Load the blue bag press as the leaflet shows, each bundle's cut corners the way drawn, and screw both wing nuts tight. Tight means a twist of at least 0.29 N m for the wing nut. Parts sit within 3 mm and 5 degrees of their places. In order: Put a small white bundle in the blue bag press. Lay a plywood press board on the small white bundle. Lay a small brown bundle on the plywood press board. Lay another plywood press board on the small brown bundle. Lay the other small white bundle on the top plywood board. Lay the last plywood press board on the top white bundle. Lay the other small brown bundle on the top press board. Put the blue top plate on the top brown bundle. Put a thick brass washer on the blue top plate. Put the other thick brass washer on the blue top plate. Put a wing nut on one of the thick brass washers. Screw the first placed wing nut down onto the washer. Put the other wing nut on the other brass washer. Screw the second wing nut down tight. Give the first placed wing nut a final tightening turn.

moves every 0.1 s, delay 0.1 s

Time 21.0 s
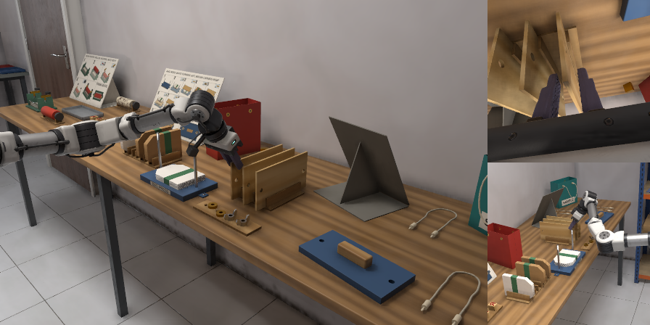C522 R493611519538584539429500570025e386589518

R500500500500501500475
hold
R500500500500500500500
hold
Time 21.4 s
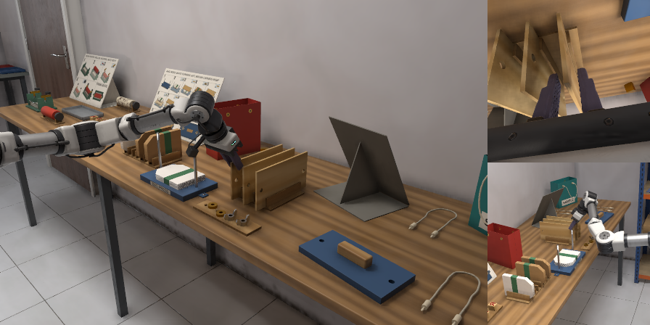C522 R493611519538584538430500571011e386589518

hold
hold
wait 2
R500495500
R500488500
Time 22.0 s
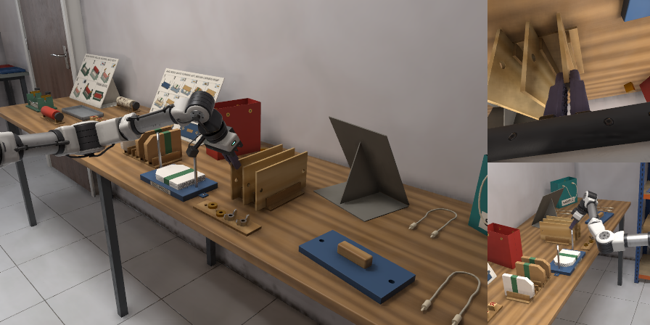C522 R493611519538584538429499571006e386588518

R499478501
R497469501502501499500
R491462503506503499500e495479506
R484459506510505499500e486477511
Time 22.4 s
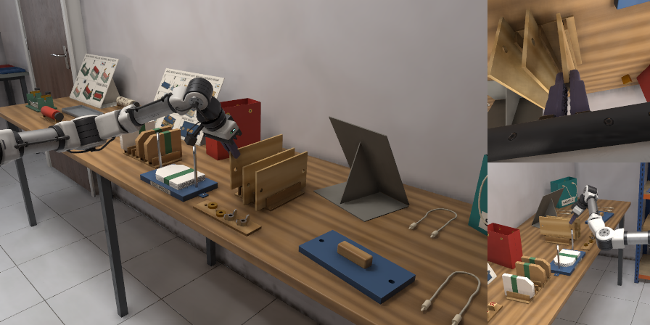C522 R491599519539583540431497572006e386582519

R476461509514509499500
R469466511518512499500
R466475515521513499500
R466483516522514499500e454493520
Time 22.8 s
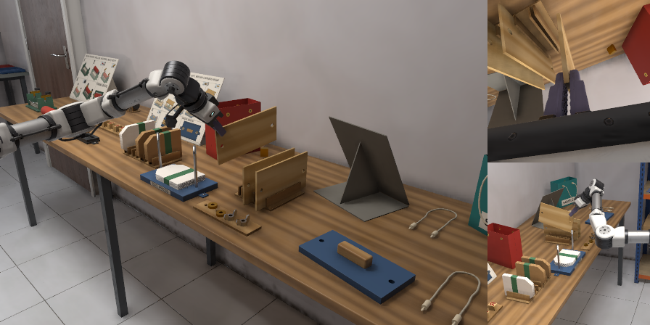C522 R479584524548570553443479579006e373576527

R468491518523515500500
R468497519524516500500
R469500519524516500500
R469500518524516500500
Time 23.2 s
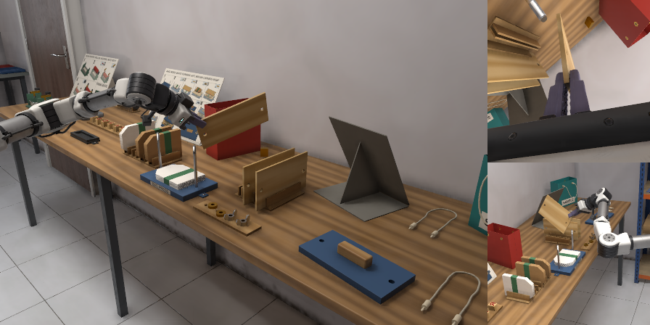C522 R465582532561550561462451578006e349577533

R469499518525516500500e435504504
R468499518525517499500e431502498
R468499517524517499500
R468500516524516499500
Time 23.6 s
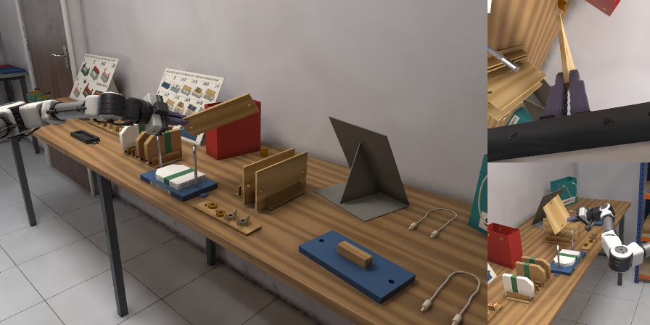C522 R451582539577528557481425563006e320579533

R469501516524516500500
R468501516524516500500e439505478
R467504517524516500500e442508474
R465509518524515500500e450512472
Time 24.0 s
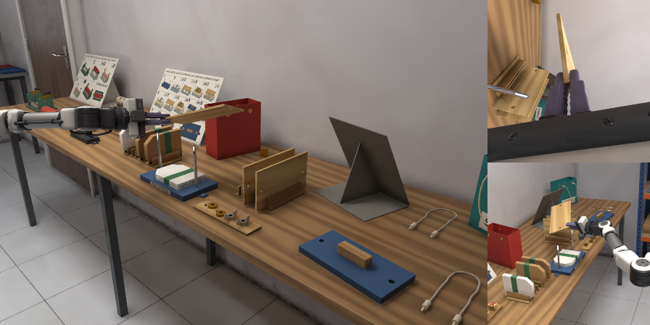C522 R437584546589510544494407535006e294582523

R464515520522514500500
R465520521520513501500
R470521518517511501500
R478520513512508500500
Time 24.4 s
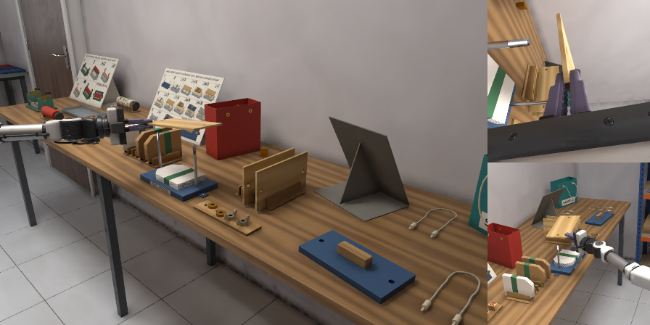C522 R423592554596502527500400506006e279589512

R487514508507505500500
R494508504503502500500
R499503501
R500501500
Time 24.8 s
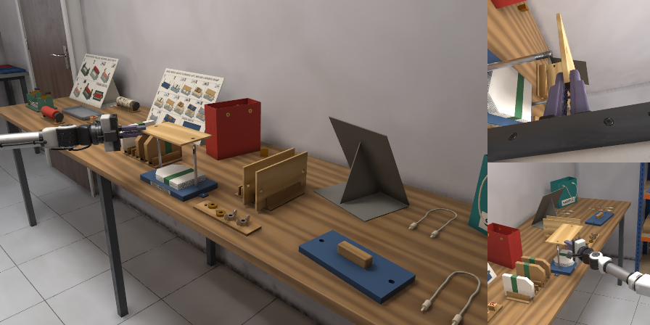C522 R419596556598500522500400500006e277594509

hold
hold
R502503500500501500500
R504506500500501501500
R503506500
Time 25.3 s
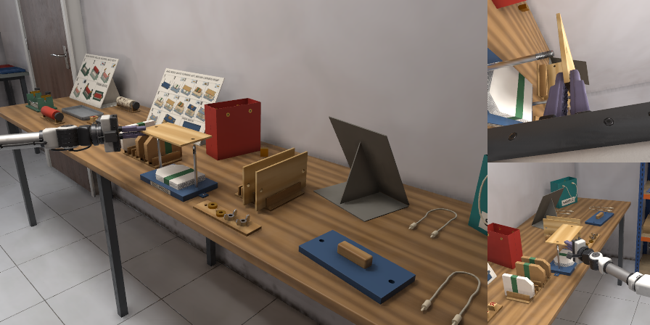C522 R420597556598501521501400500006e278594510

R500504500
R499504500
R500504500
R500505500
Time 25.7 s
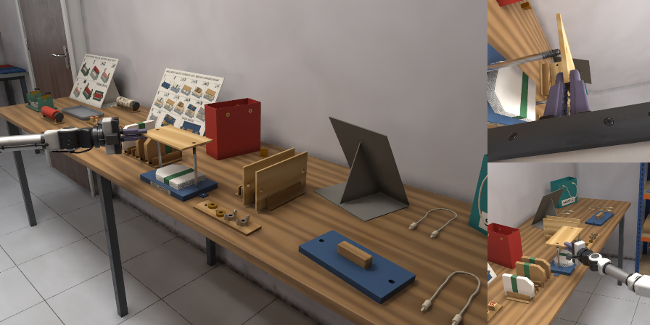C522 R420599556598501521501400500006e278595510

R500506500
R500510500499500500500
R500515500498500500500
R500524500498500501500
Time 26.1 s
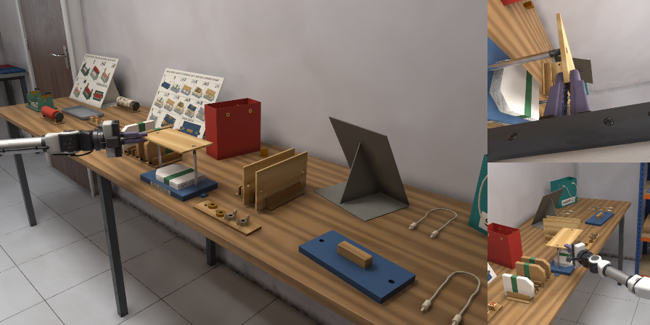C522 R420603556598502521502400501006e278598509

R500532501497500503500
R500535501497500503500
R500534500497500503500
R500530500497500502500
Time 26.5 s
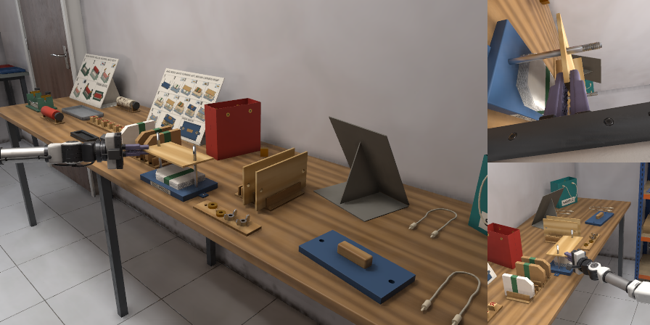C522 R420616556598506521506400505006e280603508

R500525500498500501500
R500517500
R500510500
hold
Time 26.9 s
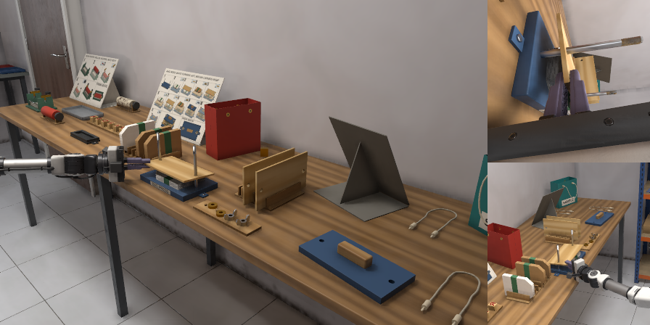C522 R420626556597509521507401507006e281608507

R500501500500500500500
hold
hold
hold
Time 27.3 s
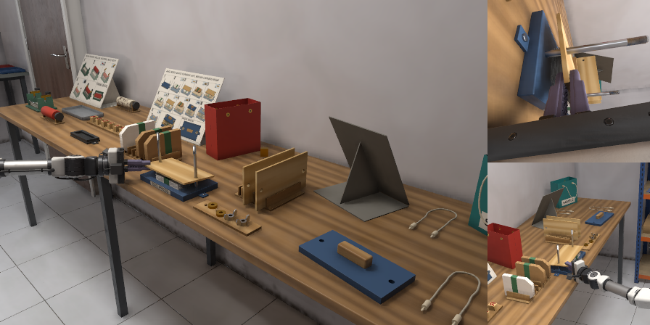C522 R420627556597509521508401507006e281608507

R500499499500500500530
hold
hold
hold
hold
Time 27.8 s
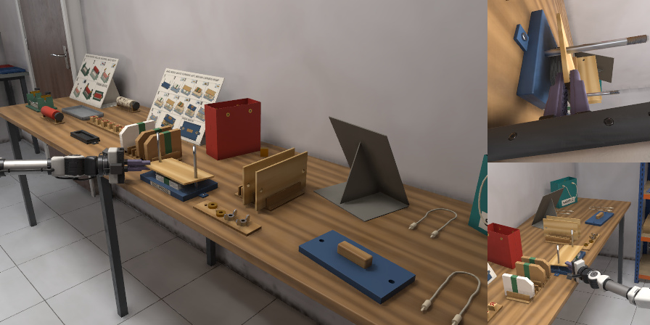C522 R420626556597509521508401507016e281607507

hold
hold
hold
R498500500
R494499499
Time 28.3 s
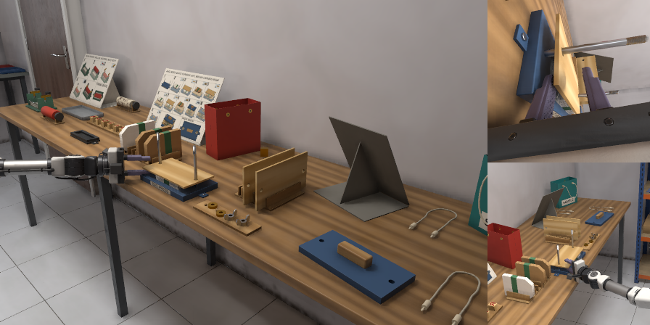C522 R420626556597509521508401507036e280607507

R488499497
R480498496
R476498496498498500504
R476499496495495501500
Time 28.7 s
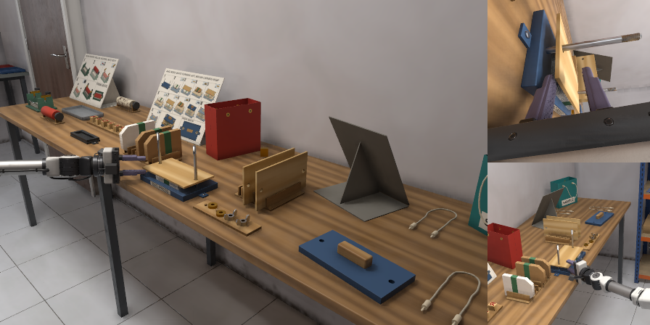C522 R413626555597509521508401507036e274606502

R480501497491491501500
R486504498486488502500
R492505500482484502497
R496504501479482502500
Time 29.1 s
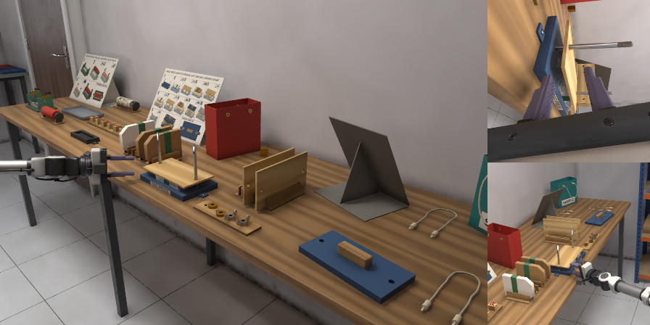C522 R406626554593516534507403524040e269601498

R498499504477481502500
R502491509477481501500
R505482515477482499500
R508473519477482498500
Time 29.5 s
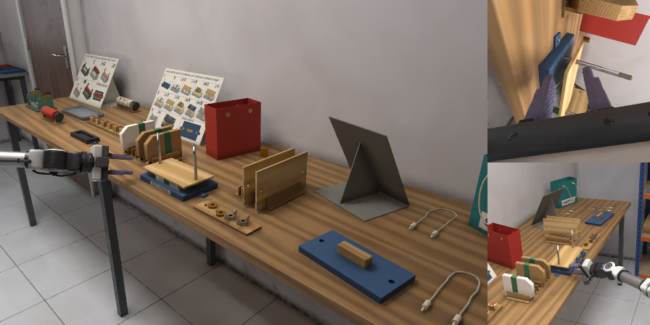C522 R405624556580531551497417555037e272591505

R509468521477482498500
R511466522477482497500
R511465522477481497500
R511465521477481497500
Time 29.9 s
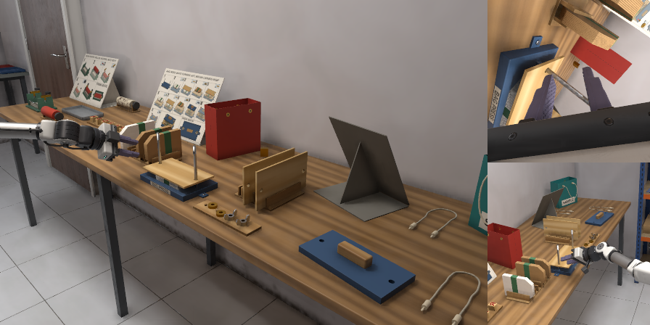C522 R409611566567547558476440577037e283574516

R510467521476482498500
R509472522476482498500
R507480522477482499500
R505491523476482500500e533482513
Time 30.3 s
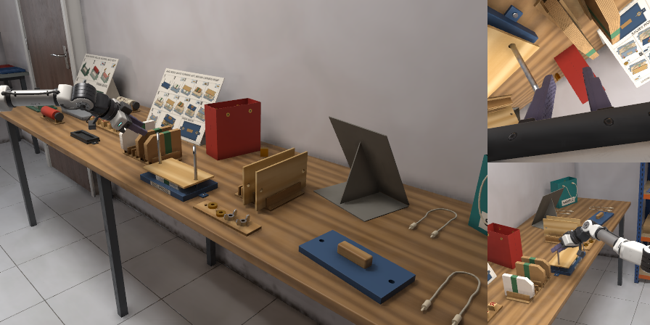C522 R414597576553565555452470582037e296561523

R503499522477484501500e532488512
R502505520480486502500e529496511
R500508517484489502500e523498508
R499507512489492502500e518499506
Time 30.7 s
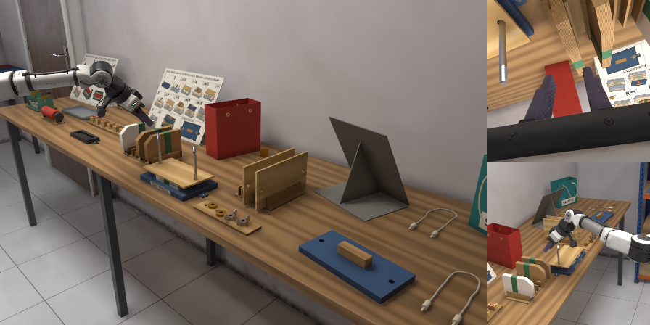C522 R415597585540581543433494574037e308558528

R499503507494495501500
hold
hold
R500500500
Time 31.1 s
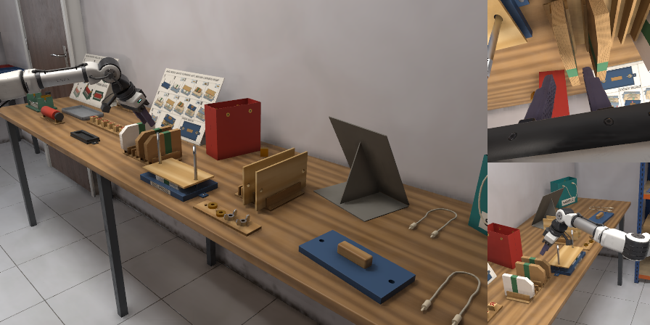C522 R414599587536585538429499570037e310558529

hold
R507503507
R519508520
R526515527
R525521525500501501500e533511508
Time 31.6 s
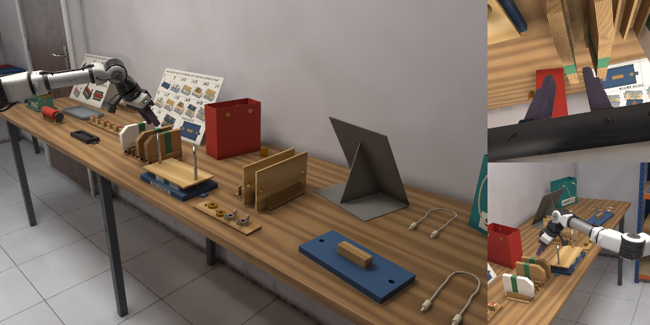C522 R421602594536585538429499571037e319561531

R517524518e523510505
R509524509501500500500
R502522502
R498517498
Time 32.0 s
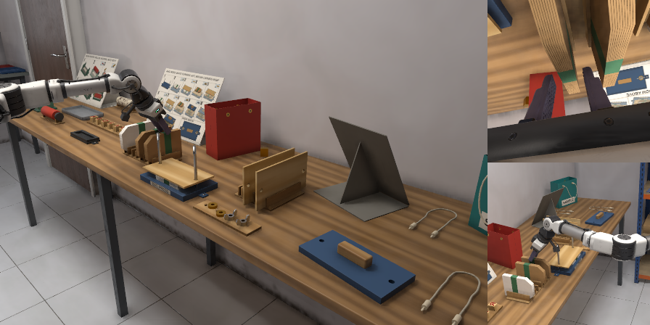C522 R426611599536585538430498571037e325566533

R497510497
R498505497
hold
hold
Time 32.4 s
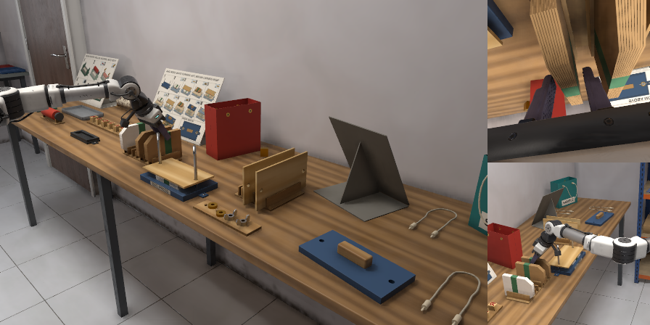C522 R425614598536585538430498571037e323568533

R500499500500500500463
hold
hold
hold
hold
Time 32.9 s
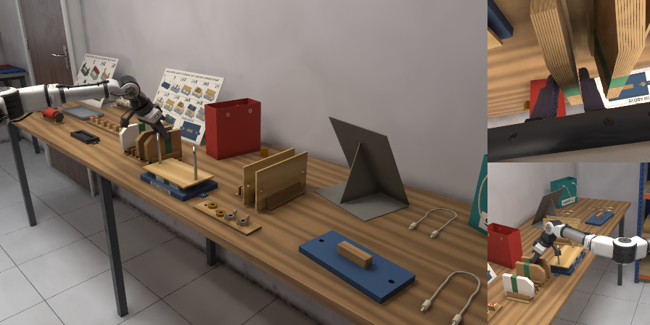C522 R425614598536585538430498571020e323568533

hold
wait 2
R500495501
R500488501
R500477500500499499500e501487499
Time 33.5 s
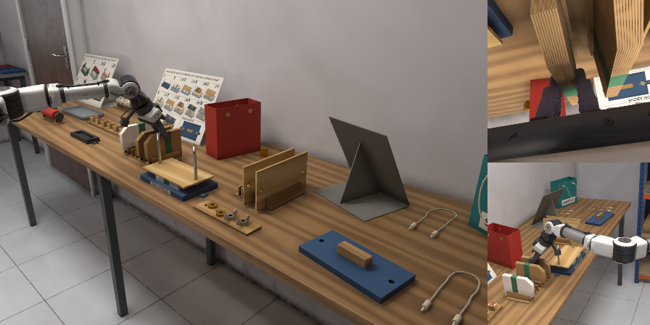C522 R425612598536585538430498571020e323567533

R502467500500498498500e501483498
R506457499501494495500e500482497
R511453498502489491500e501480497
R515451497503483487500e501479496
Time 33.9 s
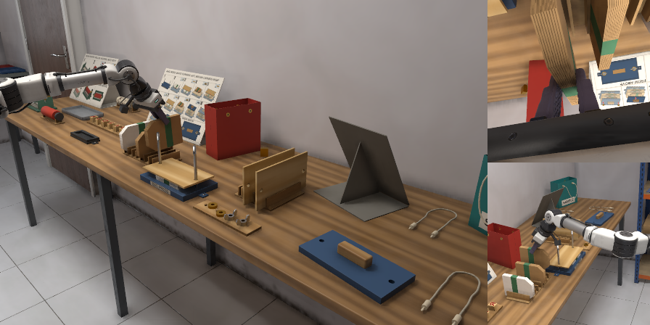C522 R427595598539581543423503564020e324559532

R519451496503480483500e503480496
R519456491503479481500
R516465485502479479500
R511479476501481477500
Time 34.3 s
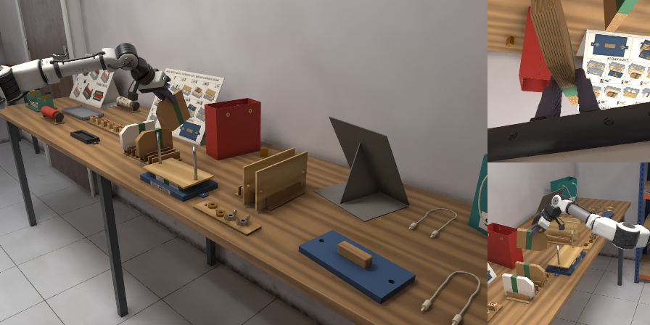C522 R435577594544568559411523539020e324552530

R507492466499483475500
R503504458498484474500
R501509454497485473500e482526502
R500512453497486473500e487532503
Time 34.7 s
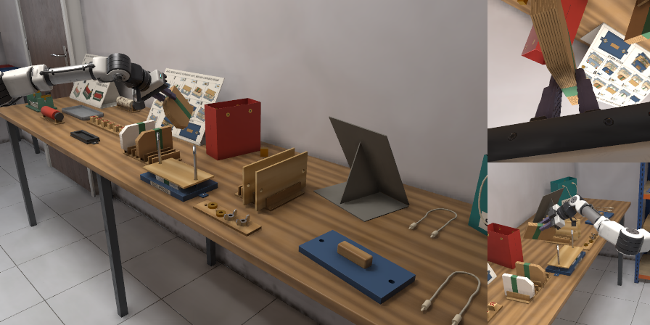C522 R437577577552550569420557518020e316559530

R500512452497487473500e496539504
R499513453497486473500e505545505
R499513453497486473500
R498515455498486474500
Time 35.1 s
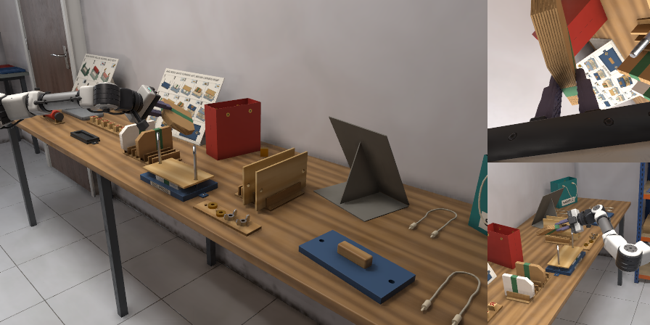C522 R437582556554531578447585502020e317577532

R496519458499486475500e527561498
R493525465500486478500e530577489
R490532472501485482500e528586478
R486538479503484486500e520583468
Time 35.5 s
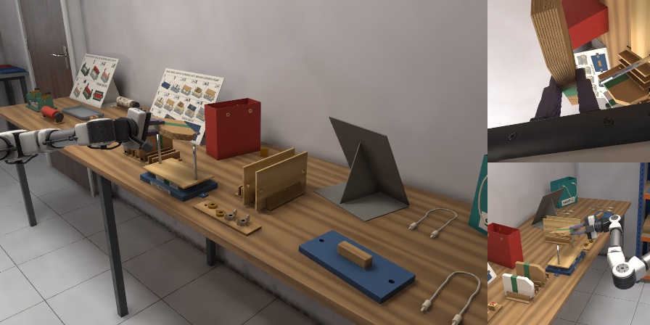C522 R434591540545515588479598495020e329608528

R484542482505484488500e512576460
R485541485505486490500e506566457
R487536487504488491500e502553459
R491527490503491494500e501536468
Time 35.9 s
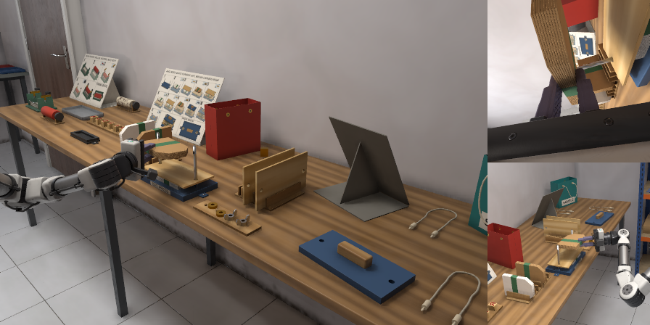C522 R427607534528502596497600499020e331636511

R495517494502494496500e501521479
R497508497e500510489
hold
hold
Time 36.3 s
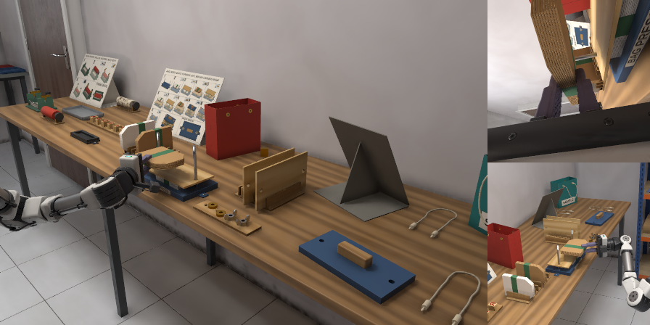C522 R425612532523500597500600500020e332641505

hold
R507504508e502506494
R512509515501500500500e502512487
R512516515502500501500e501515482
R510520512e498516479
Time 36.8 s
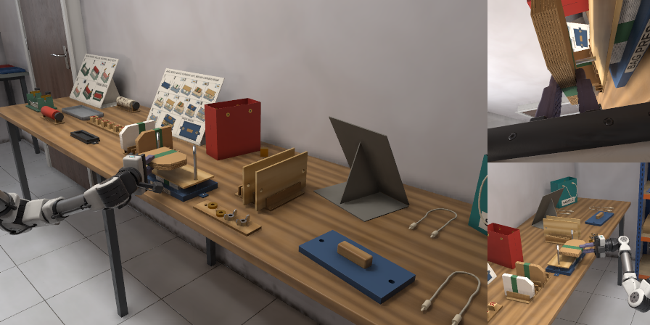C522 R429614536523499597500600501020e332645500

R505521505e496517476
R500518500e494516476
R498513497e494511483
R497508497e495505492
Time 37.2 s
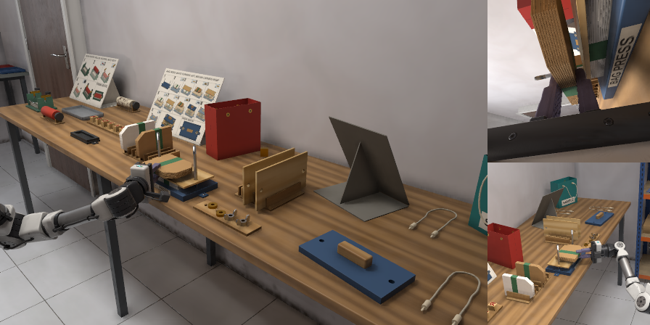C522 R430622537524498597500600502020e331651491

R498508498
R498509498497500502515
R499509498496499502511
hold
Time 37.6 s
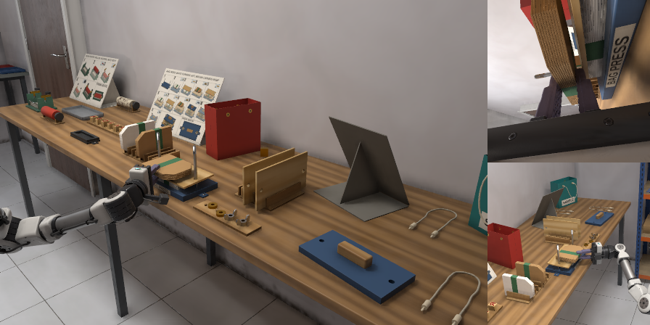C522 R430622537525495597501600504020e330652491

R499508498497499502500
hold
R499512498
R498512498495500503500
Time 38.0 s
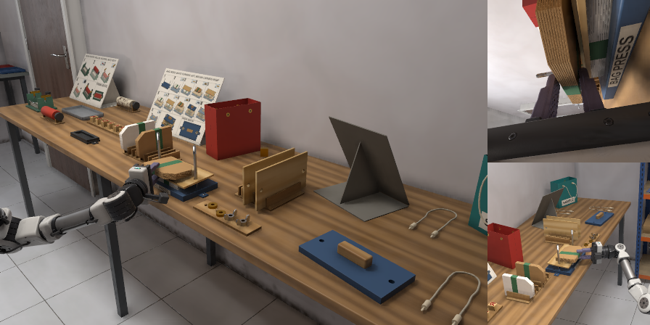C522 R430621537524494597502600505027e330652491

R496512495494502504500
R494512492492504506500
R491508486491509507500
R489499487490513506507
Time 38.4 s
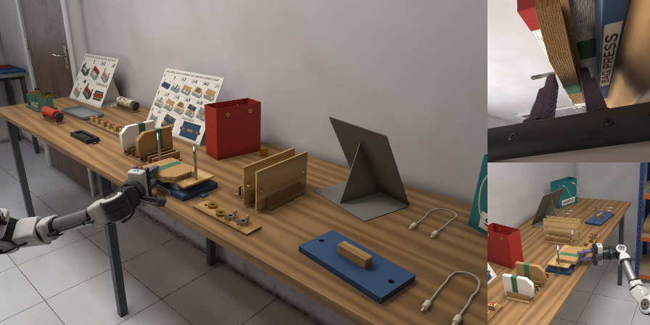C522 R428624535529501596498600499031e324651491

R493496491488516506500e470486512
R498494496487519507500
R501491500487521508500
R502490502488520507500e477476521
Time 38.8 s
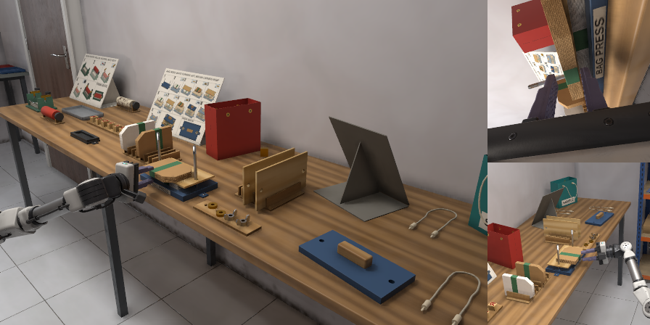C522 R426622532551521584486598484038e312644496

R503491502490517506500
R503493503492513504500
R505496505495508502500
R507499507
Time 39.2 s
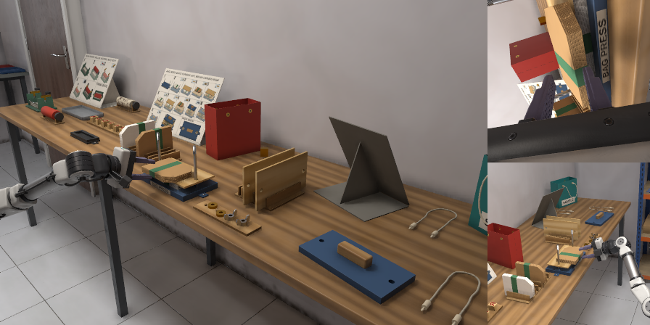C522 R427619533565536567474593476038e307636503

R507500506
R505500505
hold
hold
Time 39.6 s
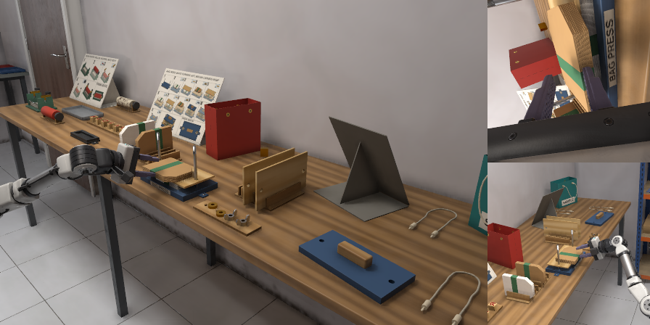C522 R430619535566536566473593475038e309636504

hold
R502500503
R505500505
R508500507e507496507
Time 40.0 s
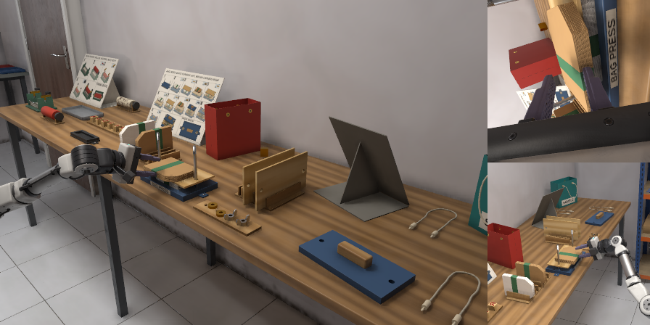C522 R431619536566536566473593475038e310636505

R509500508e508495508
R508500508
R506500506
R504500503
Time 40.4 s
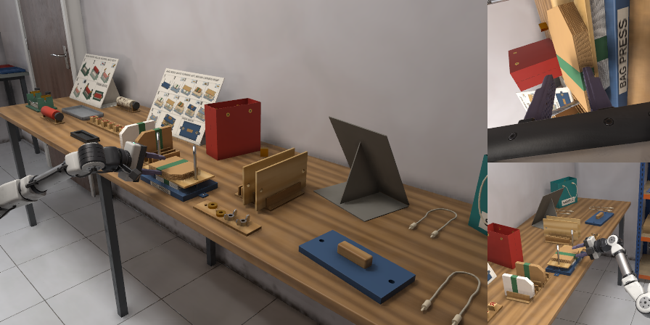C522 R434619540566536566473593475038e313635507

hold
hold
hold
R498498497
R498495494500501502488
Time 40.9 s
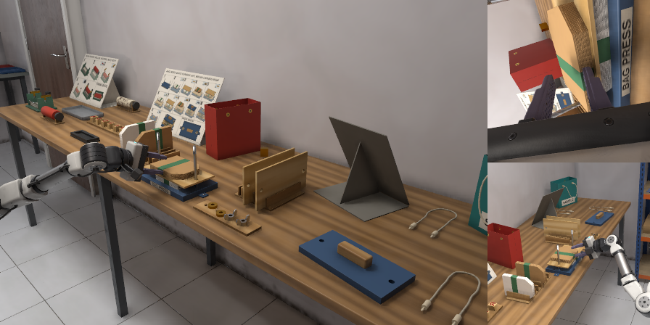C522 R434618539566536566473593475038e313635507

R502491487502504505500
R508487480504507509500e511481519
R518484474507510514500e522469531
R526483470509514517500e533460535
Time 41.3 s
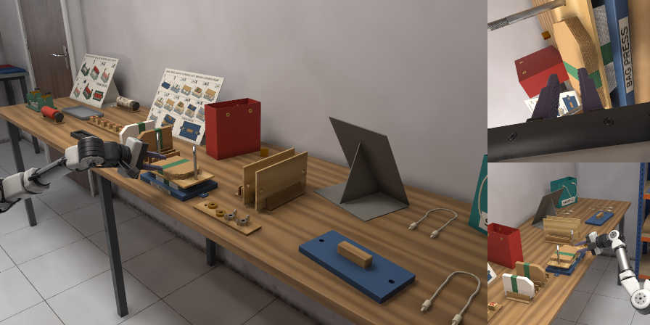C522 R437613532567541562459590484026e318627515

R532482469510516520500e543455535
R534481470511517521500e549451530
R537481473511517521500e552448524
R538482476510517521500e552448517
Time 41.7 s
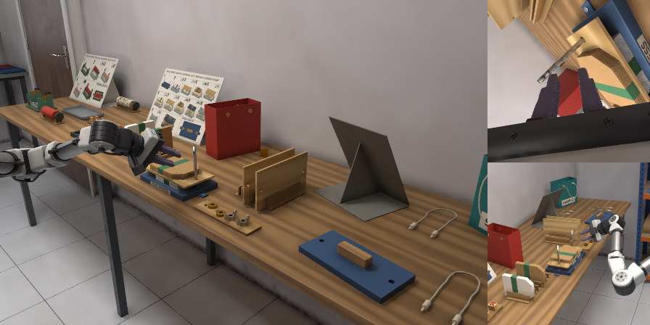C522 R452606519567552553433574511026e338606528

R539482478510517522500e553448510
R539481480510518522500e551451503
R539481481510518521500e550454496
R539484481510518521500e548457491
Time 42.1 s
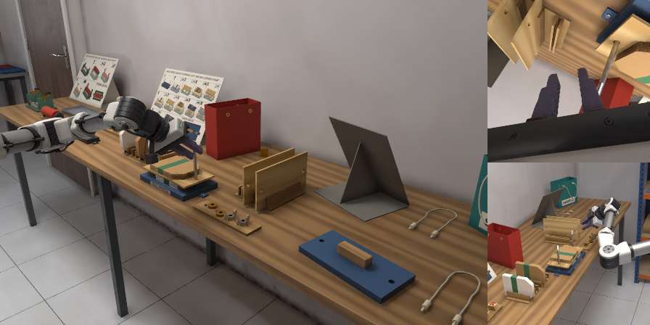C522 R469598511560566546420545539026e360585530

R539489481510518521500e548460486
R537494481510517521500
R533499482509515520500
R528503484507514517500
